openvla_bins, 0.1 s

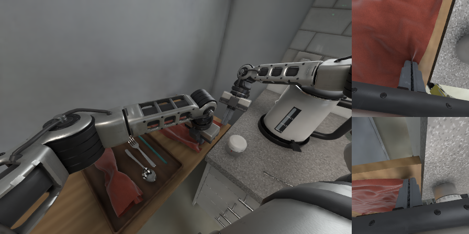R 213 21 568, -31 89 33, 78 44 -44, 2. L 97 91 512, 13 61 78, 71 49 -50, 2. Base. Head -22 45. Camera 441, 0 -71 -71

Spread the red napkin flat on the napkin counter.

128 128 128 128 128 128 0 127 128 128 128 128 128 5 128 128 128 128 128
